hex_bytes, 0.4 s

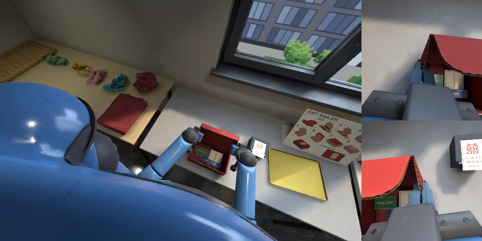R 333 787 302, 18 81 56, 95 1 -32, 7. L 107 786 401, 30 81 51, 87 -1 -50, 7. Base. Camera 1746, 0 85 53, 100 0 0

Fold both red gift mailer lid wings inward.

79678E7F26A98E497EEE179E86D7F294D8E768EF49800800800
